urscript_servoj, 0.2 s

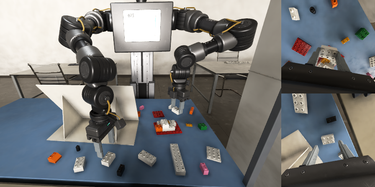R joints 80 5 -118 50 -61 10 -109, 621 -155 70, 0 0 -100, 93 -36 0, 62. L joints 75 25 -112 117 -71 -24 119, 376 173 80, 0 0 -100, 88 48 0, 46. Torso joints 857. Base. Camera 996 -26 436, -92 1 -38, 2 100 -2
servoj([1.3925, 0.0923, -2.0612, 0.8672, -1.0617, 0.1746, -1.9045]) # right
rq_move(111) # right
servoj([1.3171, 0.4318, -1.9478, 2.0383, -1.2327, -0.4222, 2.0800]) # left
rq_move(148) # left
set_torso([0.857])
set_base([0.000, 0.000, 0.0000])

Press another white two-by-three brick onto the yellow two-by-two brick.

servoj([1.3287, 0.3967, -1.9405, 1.9739, -1.2223, -0.3905, 1.9131]) # left
rq_move(171) # left
set_base([0.000, 0.000, -0.0002])
